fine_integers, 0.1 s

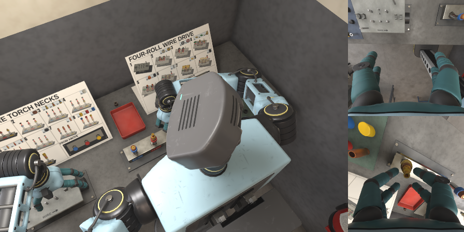R 375 -46 144, 0 0 -100, -46 89 0, 27, tips 19 -22 131, 19 22 131, -19 21 131, -19 -21 131. L 244 374 333, 0 0 -100, 0 -100 0, 112, tips 19 66 131, 19 -66 131, -19 -66 131, -19 66 131. Base. Camera -88 165 1079, 45 -23 -86, -49 -87 -2
37477,-4624,14359,-7434,30515,12,2749,1858,-2171,13114,1857,2198,13094,-1857,2146,13111,-1857,-2142,13123,24446,37446,33265,31397,0,-34,11170,1857,6609,13105,1857,-6613,13101,-1857,-6612,13102,-1857,6611,13102,0,0,0

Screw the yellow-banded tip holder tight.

36936,-3931,14424,-14352,27955,6,2728,1857,-2183,13090,1857,2213,13128,-1857,2121,13101,-1857,-2107,13123,24425,37431,33279,31406,0,-18,11170,1857,6609,13105,1857,-6613,13101,-1857,-6613,13102,-1857,6611,13102,3,-12,-2
